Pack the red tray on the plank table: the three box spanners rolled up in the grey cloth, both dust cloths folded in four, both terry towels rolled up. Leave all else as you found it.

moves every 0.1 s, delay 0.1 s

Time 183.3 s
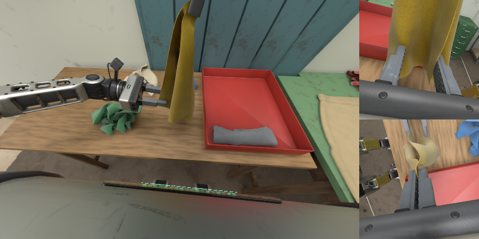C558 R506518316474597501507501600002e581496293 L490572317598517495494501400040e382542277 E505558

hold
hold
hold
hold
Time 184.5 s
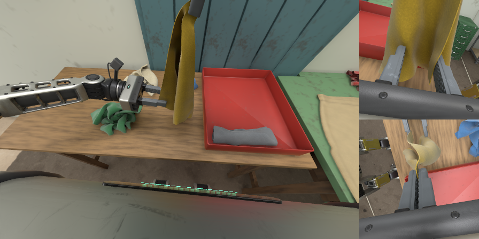C558 R506518316474597501507501600002e581496293 L490572317598517495494501400040e382542277 E505558

hold
hold
hold
hold
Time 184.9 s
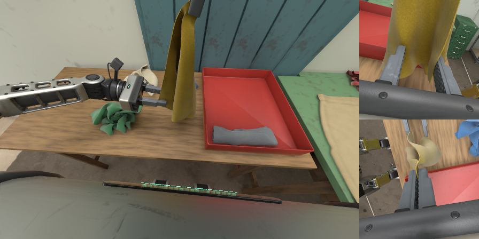C558 R506518316474597501507501600002e581496293 L490572317598517495494501400040e382542277 E505558

hold
hold
hold
hold
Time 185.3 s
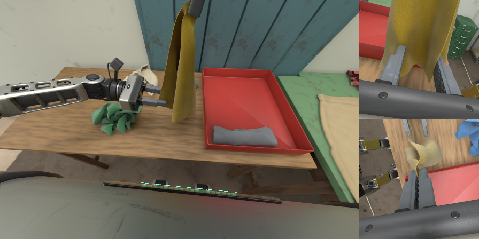C558 R506518316474597501507501600002e581496293 L490572317598517495494501400040e382542277 E505558

hold
hold
hold
hold
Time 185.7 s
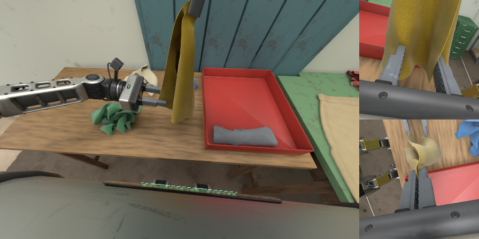C558 R506518316474597501507501600002e581496293 L490572317598517495494501400040e382542277 E505558

hold
hold
hold
hold
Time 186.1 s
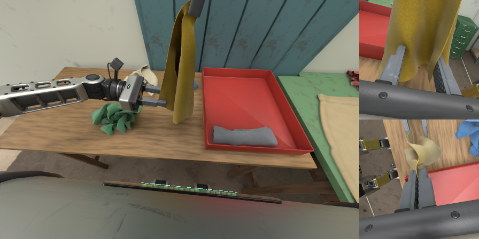C558 R506518316474597501507501600002e581496293 L490572317598517495494501400040e382542277 E505558

hold
hold
hold
hold
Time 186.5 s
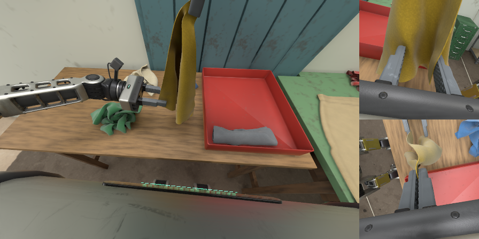C558 R506518316474597501507501600002e581496293 L490572317598517495494501400040e382542277 E505558

hold
hold
hold
hold
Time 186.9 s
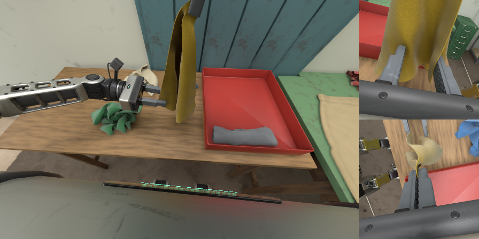C558 R506518316474597501507501600002e581496293 L490572317598517495494501400040e382542277 E505558

hold
hold
hold
hold
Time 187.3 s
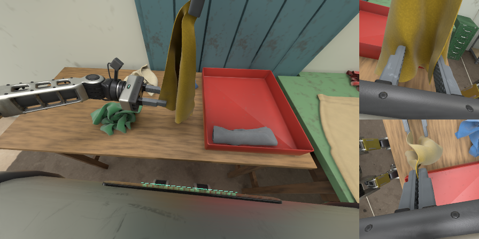C558 R506518316474597501507501600002e581496293 L490572317598517495494501400040e382542277 E505558

hold
hold
hold
hold
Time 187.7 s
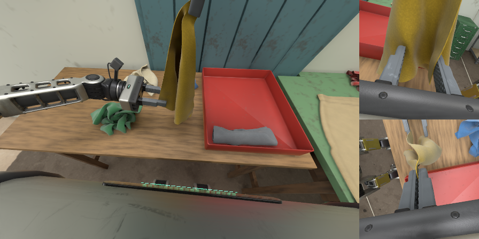C558 R506518316474597501507501600002e581496293 L490572317598517495494501400040e382542277 E505558

hold
hold
hold
hold
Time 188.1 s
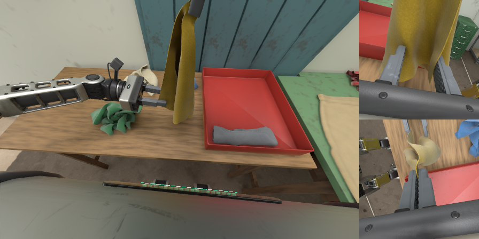C558 R506518316474597501507501600002e581496293 L490572317598517495494501400040e382542277 E505558

hold
hold
hold
hold
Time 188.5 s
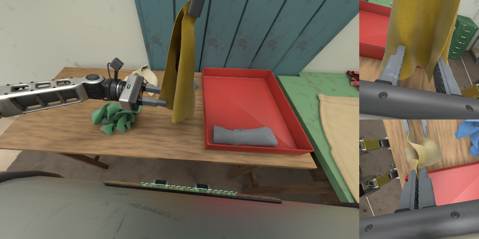C558 R506518316474597501507501600002e581496293 L490572317598517495494501400040e382542277 E505558

hold
hold
hold
hold
L498501498500501500492
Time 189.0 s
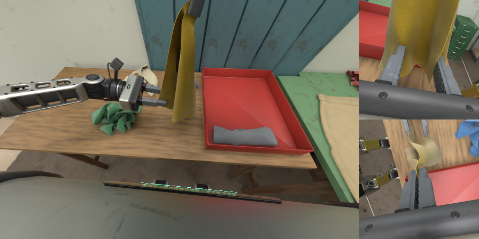C558 R506518316474597501507501600002e581496293 L490572317598517495494501400040e382542277 E505558

L496503497500501500483
L496503496
L498501495499500500492e498504494
L499500495e498505494
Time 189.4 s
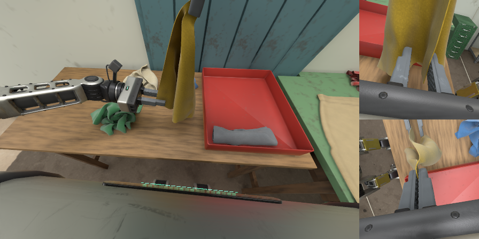C558 R506518316474597501507501600002e581496293 L488573316598517494494500400015e381542276 E505558

L500501496500500500493e498504495
L500501496e499503496
L500500496e499503496
L500500497
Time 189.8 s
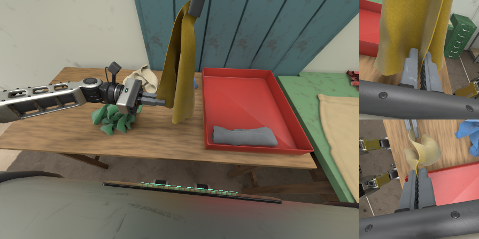C558 R506518316474597501507501600002e581496293 L488574314598517494494500400006e380544273 E505558

hold
hold
L500500500500500501494
hold
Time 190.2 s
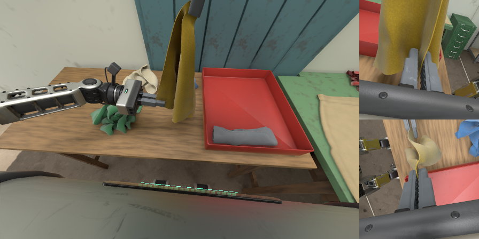C558 R506518316474597501507501600002e581496293 L488573313598517494494500400003e380544273 E505558

L500500500500500500500
hold
hold
hold
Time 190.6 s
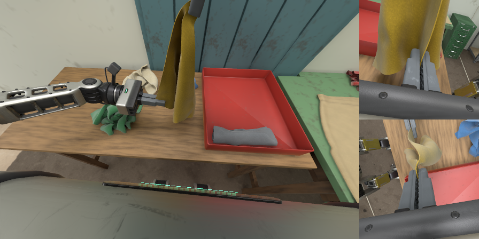C558 R506518316474597501507501600002e581496293 L488573313598517494494500400002e380544273 E505558

hold
R504501499 L493497501500500506500
R509503499500500499500 L486494501501500512500e493484494
R511504499500500498500 L483492501501500515500
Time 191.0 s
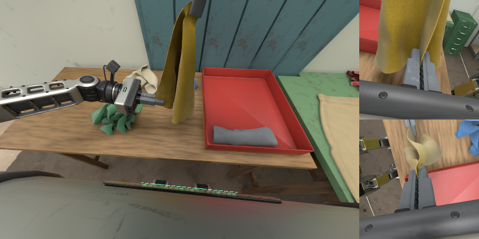C558 R506518316475597501507500600002e581497293 L487573313598520494494500400002e380543273 E505558

R510505499500500498500 L484493501501500515500
R509505499500500498500 L485492501501500515500
R509506499500500498500 L485491501501500515500
R508506498500500498500 L485490501501500515500
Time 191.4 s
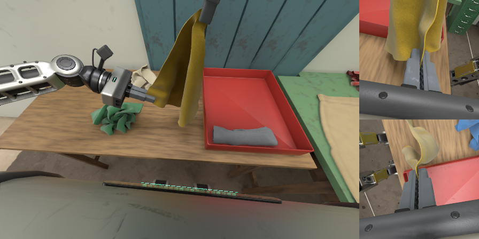C558 R510520315477597501507500600002e584498292 L480570314591541494494500400002e377535270 E505558

R508507498500500498500 L486489501501500514500
R508508499500500498500 L486489502500500514500
R507509499500500498500 L487489502500500515500
R506509499500500498500 L488488501501501515500
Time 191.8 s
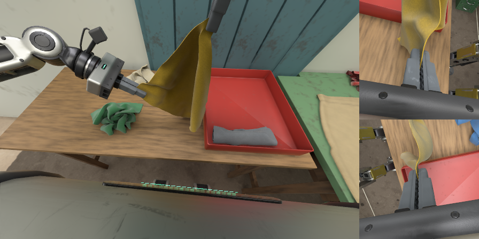C558 R514524315480598501506500600002e587499292 L473565315578562495494500400002e376530269 E505558

R506509498500500498500 L488487501501501515500
R505510498500500498500 L488487501501500515500
R505510499500500498500 L489486502501499515500
R504511499500500498500 L490486501501500514500
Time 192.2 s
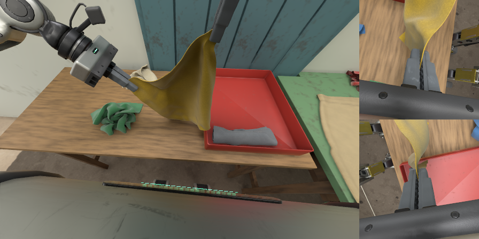C558 R517528314483599501506500600002e589501292 L468559315563578496494500400002e377526272 E505558

R503511499500500498500 L491486501501500514500
R502511499500500498500 L492486501501500515500
R502511499500500498500 L492485501501500515500
R502512499500500498500 L493485502500500515500e512483517
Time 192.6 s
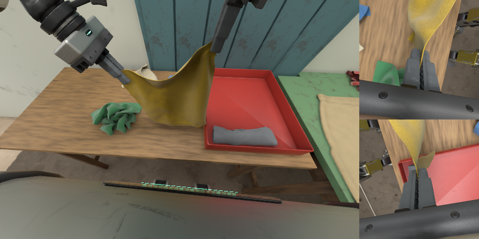C558 R518533313486599501506499600002e590503292 L464553316545589498494501400002e380522278 E505558

R501512498499500498500 L493485501500500515500
R500512498499500498500e501501500 L494485501501501515500
R498512499500500498500 L495485501501501514500
R498512499 L496485501501500514500
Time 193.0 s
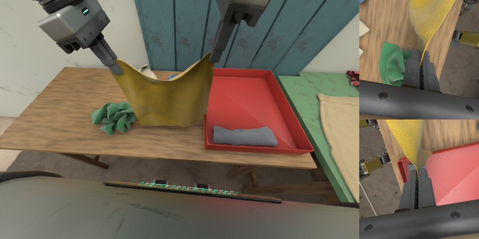C558 R518538313489599501506500600002e590504292 L461547316524597499493500400002e385515285 E505558

R498512499500500498500 L496485501501500514500e516481513
R499507499 L498490500500500509500
hold
R499500500 L500501500500500500500
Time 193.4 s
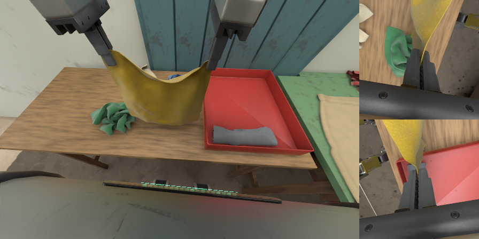C558 R517542312491600501506500600002e589505293 L460541316509600500493500400002e391508290 E505558

hold
hold
hold
hold
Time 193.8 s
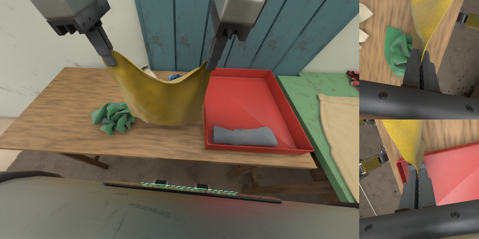C558 R517542312491600501506500600002e589505293 L460542316509600500493500400002e392508290 E505558

hold
hold
hold
hold
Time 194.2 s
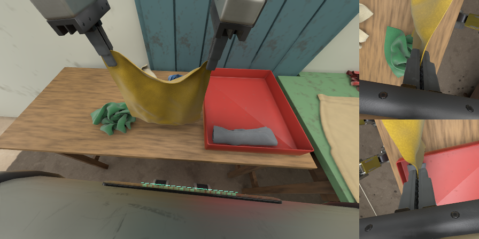C558 R517542312491600501506500600002e589505293 L460542316509600500493500400002e391509290 E505558

hold
hold
hold
hold
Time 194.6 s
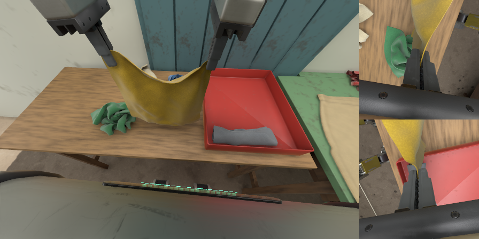C558 R517542312491600501506500600002e589505293 L460542316509600500493500400002e391509290 E505558

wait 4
R502499500 L498499500500500501500
R503499500500500499500 L497499500
R503499500 L497499500500500501500
R503499500500500499500 L497498500500500501500
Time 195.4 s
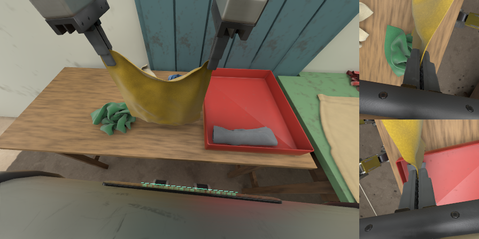C558 R518541312492600501507500600002e589505293 L459541316508600500493500400002e391508290 E505558

R503498500500500499500 L497498500500500502500
R503498500500500499500 L497498500
R503499500500500498500 L497499500500500501500
R503499500 L496499501500500501500
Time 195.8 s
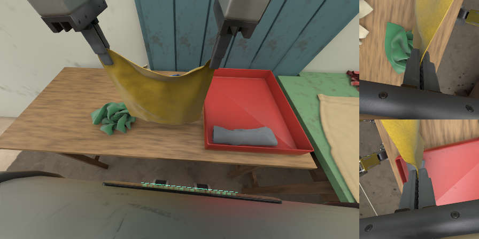C558 R519541312493600501506500600002e590505292 L458541316506600500493500400002e391508290 E505558

R502499500
L499499500
hold
hold
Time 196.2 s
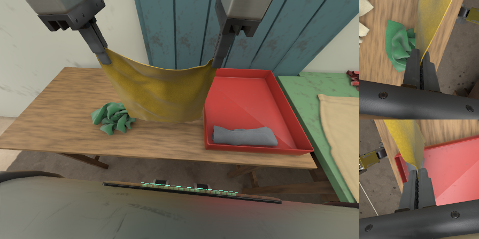C558 R520540313495600501506500600002e590505292 L457540317505600499493500400002e391508290 E505558

hold
hold
hold
hold
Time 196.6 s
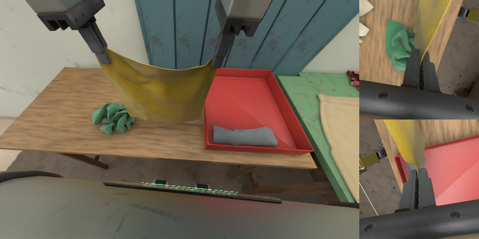C558 R520540313495600501506500600002e590505292 L457540317505600500493500400002e391508290 E505558

hold
hold
hold
hold
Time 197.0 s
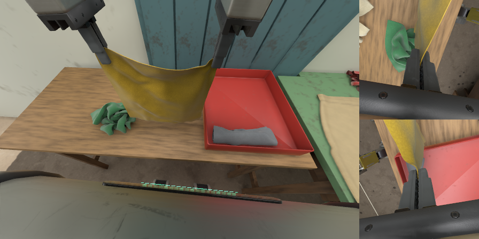C558 R520540313495600501506500600002e590505292 L457540317505600500493500400002e391508290 E505558

hold
R503493500500500498500 L501494500500500502500
R506486501499500497500e498486496 L501487501500500503500
R507483501499500497500e498484495 L501483501501500503500e507485502
R506485499500501497500 L501484502501501503500e507481499
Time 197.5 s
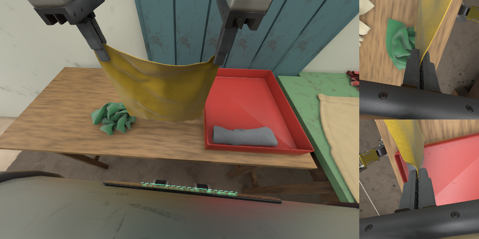C558 R521538313497600500506500600002e589502292 L457538317503600500493500400002e393506291 E505558

R503489494499506497500 L502489509501506503500e507483500
R501494489498512497500 L503494516500512502500e509488503
R499497486498515498500 L504497520500515500500e510493506
R498498485499515499500 L505497519501515500500
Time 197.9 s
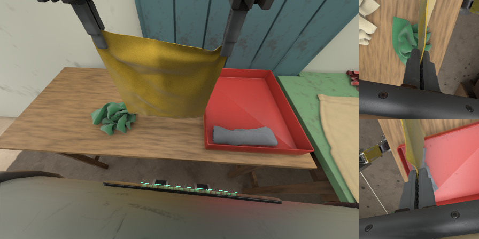C558 R523533311500600499512501599002e588498290 L458533319499600501487500401002e396500291 E505558

R496497486499515499500 L505498518501515501500
R494497486498515499500 L505498518501515501500e510495506
R492498486498515498500 L505499519501515500500e510492504
R491499486498515498500 L505498518501515500500e510494505
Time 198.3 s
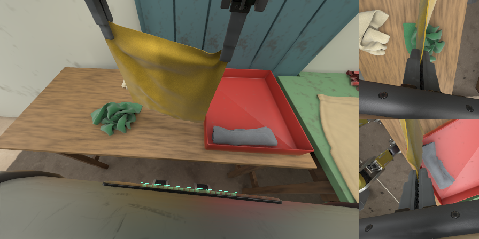C558 R521532304502600496537503593002e588495289 L460532328499600501463500407002e401498294 E505558

R489499486498515499500 L506498517501516501500e511498507
R488499488498515499500 L506499517501516501500e511500508
R487499488498515499500 L507500516501515500500e511501508
R485500488498515499500 L506500515501515500500e510501507
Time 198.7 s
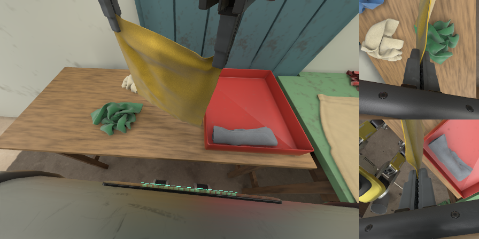C558 R517531298503600493557504582002e584491289 L463531336498600502443501418002e405497297 E505558

R484500488498515499500 L507500514501515500500
R483500489498515498500 L507500514501515500500
R481501490498515498500 L507501513501515501500
R480501491498515499500 L507501512501515501500
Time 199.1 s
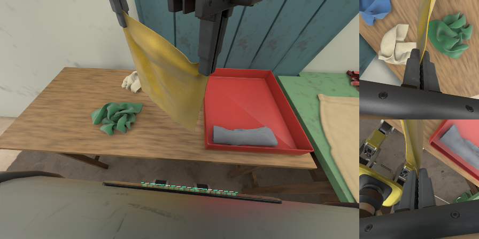C558 R510531294504599489574504568002e579488290 L466531342499600503426502432002e410497300 E505558

R479501491498515499500 L507501511501515501500
R478502492499515499500 L507502510501515500500
R477502493499515499500 L506502509501515500500
R476502493498515499500e479491498 L506503509501515500500
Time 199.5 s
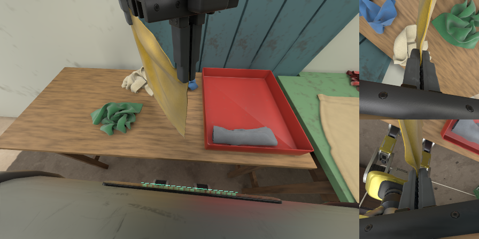C558 R501532290503599486587504549002e571485290 L469532347499600505413501450002e414498303 E505558

R475503494498515499500 L506503508501515501500
R473503495498515499500 L506503507501515501500e507499503
R472503496498515499500 L506503506501515500500e505499502
R472504496499515499500 L506503505501515500500
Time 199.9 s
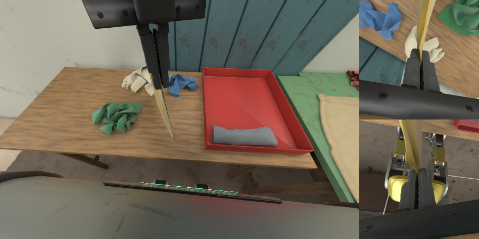C558 R490533287502599483596503529002e561482290 L471533350499600506404501471002e417499304 E505558

R471505497499515499500 L505504503501515500500
R471504498498515499500 L505504502501515501500
R470504500498515499500 L504505501500515501500
R471505500499514499500 L503505501500515500500
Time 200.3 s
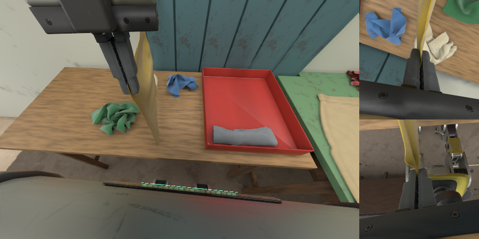C558 R478535286500598480600501507002e550481290 L474535352500600507400500493002e419500305 E505558

R482504500499508499500 L501503501500509500500
R494501500 L500501500
hold
hold
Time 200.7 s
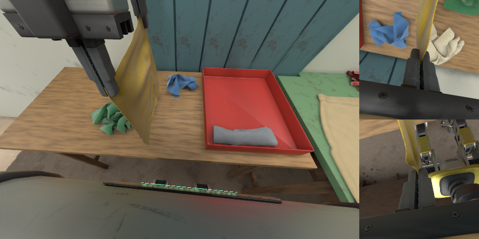C558 R470536286499598479600500494002e542482289 L474536352501600507400500507002e419501306 E505558

L500500500
hold
R500500500500501500500
hold
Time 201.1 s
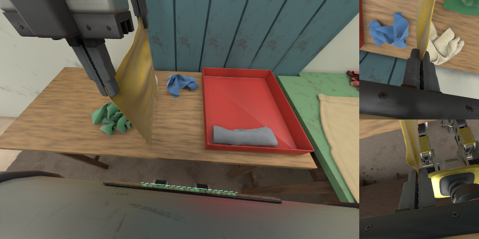C558 R470536286499598479600500494002e543482289 L474536352500600507400500506002e419501306 E505558

hold
hold
hold
hold
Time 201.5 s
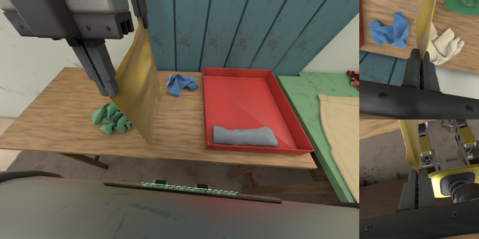C558 R470536286499598479600500493002e543482289 L474536352500600507400500506002e419501306 E505558

hold
hold
hold
hold
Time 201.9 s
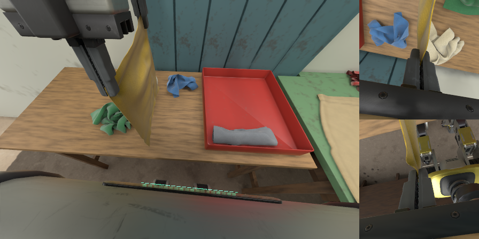C558 R470536286499598479600500493002e543482289 L474536352500600507400500506002e419501306 E505558

hold
hold
hold
hold
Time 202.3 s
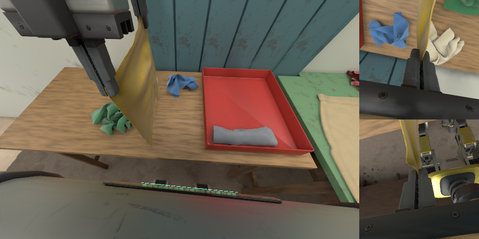C558 R470536286499598479600500493002e543482289 L474536352500600507400500506002e419501306 E505558

hold
hold
hold
hold
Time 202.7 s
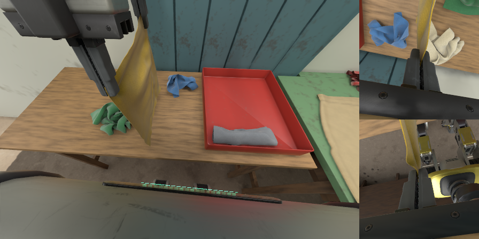C558 R470536286499598479600500493002e543482289 L474536352500600507400500506002e419501306 E505558

hold
hold
hold
hold
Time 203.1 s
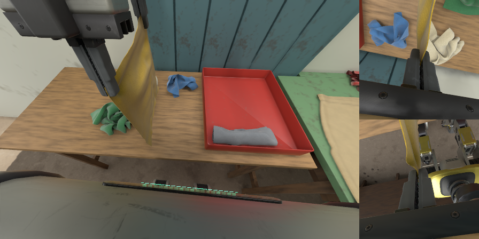C558 R470536286499598479600500493002e543482289 L474536352500600507400500506002e419501306 E505558

hold
hold
hold
R489509500e489501499 L489511501500501500500
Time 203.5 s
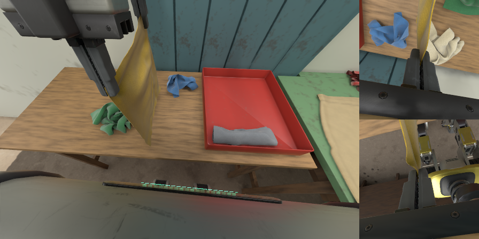C558 R470536286499598479600500493002e543482289 L474536352500600507400500506002e419501306 E505558

R478518499 L478522501
R475522500501499500500 L474527501
R481521501 L481526501
R493520500502500500500 L493524500
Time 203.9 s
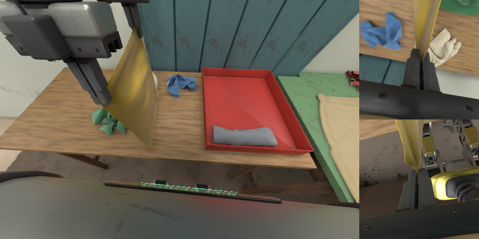C558 R463542286499598479600500494002e536484289 L468544352501600507400500507002e413505304 E505558

R503521499502500500500 L503522500e497508500
R513522499502500501500 L513522500e506504504
R521523499 L521523499
R526525499501500500500e522499505 L527525498
